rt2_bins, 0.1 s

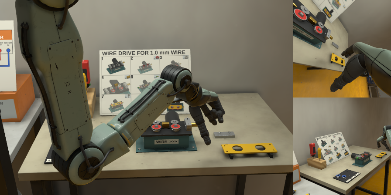R 575 -20 153, 22 -40 -89, 89 45 2, 115, tips 20 -13 148, 31 122 150, 8 126 150, -13 48 80. Base. Camera -191 -601 699, 59 70 -42, 76 -65 -1

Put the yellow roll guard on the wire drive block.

0 128 128 128 128 128 129 0 128 128 128 128 128 128 128 128 128 128 128 128 139 128 128
